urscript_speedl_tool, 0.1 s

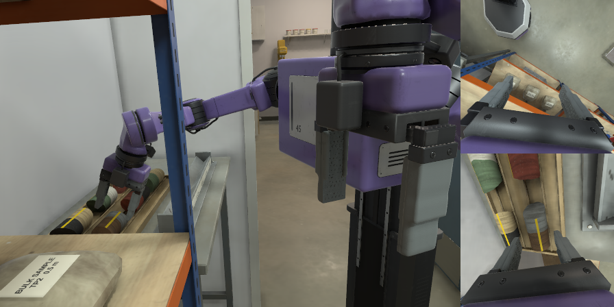R -289 319 715, -40 91 3, 91 41 -8, 66. L 116 133 270, 0 100 0, 33 0 -94, 94. Base. Camera 403, -1 27 96, 100 5 0

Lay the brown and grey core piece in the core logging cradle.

speedl(in_tool([0.005, 0.004, 0.087, 0.00, 0.00, 0.00]), a=5) # right
rq_move(76) # right
speedl(in_tool([0.000, 0.000, 0.000, 0.00, 0.00, 0.00]), a=5) # left
rq_move(0) # left
set_base([0.000, 0.000, 0.00])
